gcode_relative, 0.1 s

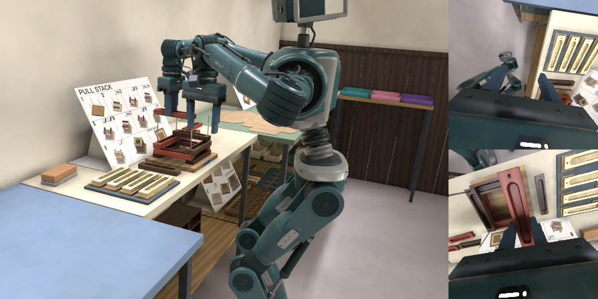R 451 54 196, 0 0 -100, 26 96 0, 30. L 290 330 225, 0 0 -100, 93 -37 0, 66. Base. Camera 108 1356 493, 11 -95 -30, -99 -13 6

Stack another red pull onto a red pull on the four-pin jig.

T1 G91 G1 X0.1 Y0.2 Z-4.4 A0.0 B0.0 C0.0 S19.6
